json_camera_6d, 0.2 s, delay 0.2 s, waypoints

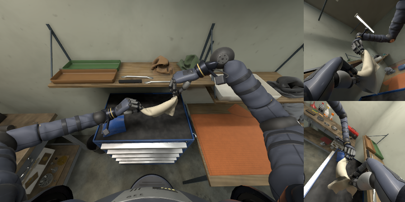R 114 -36 494, -15 64 75, -98 -19 -3, 0, tips 13 38 126, 21 50 125, 4 50 126, -13 46 122, -28 49 110. L -60 44 569, 84 12 53, -43 75 50, 0, tips 17 -41 125, 23 -54 126, 4 -44 125, -12 -47 122, -28 -49 109. Base. Head 0 49. Camera 1649, 0 -66 -75
{"right": {"position": [0.114, -0.036, 0.494], "rotation": [-0.121, 0.743, -0.659, -0.981, -0.190, -0.035], "gripper": 0.000, "thumb": [0.013, 0.038, 0.126], "index": [0.021, 0.050, 0.125], "middle": [0.004, 0.050, 0.126], "ring": [-0.013, 0.046, 0.122], "little": [-0.028, 0.049, 0.110]}, "left": {"position": [-0.060, 0.044, 0.569], "rotation": [0.340, 0.647, -0.682, -0.427, 0.753, 0.501], "gripper": 0.000, "thumb": [0.017, -0.041, 0.125], "index": [0.023, -0.054, 0.126], "middle": [0.004, -0.044, 0.125], "ring": [-0.012, -0.047, 0.122], "little": [-0.028, -0.049, 0.109]}, "base": [0.000, 0.000, 0.000], "head": [0.001, 0.849]}

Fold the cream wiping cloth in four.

{"right": {"position": [0.115, -0.035, 0.492], "rotation": [-0.129, 0.741, -0.659, -0.980, -0.196, -0.029], "gripper": 0.000, "thumb": [0.018, 0.065, 0.115], "index": [0.020, 0.037, 0.120], "middle": [0.005, 0.043, 0.123], "ring": [-0.013, 0.046, 0.122], "little": [-0.028, 0.050, 0.110]}, "left": {"position": [-0.060, 0.036, 0.560], "rotation": [0.386, 0.634, -0.670, -0.476, 0.759, 0.444], "gripper": 0.000, "thumb": [0.018, -0.066, 0.115], "index": [0.020, -0.039, 0.120], "middle": [0.005, -0.040, 0.122], "ring": [-0.012, -0.047, 0.122], "little": [-0.027, -0.049, 0.109]}, "base": [0.000, 0.000, 0.001], "head": [0.001, 0.848]}
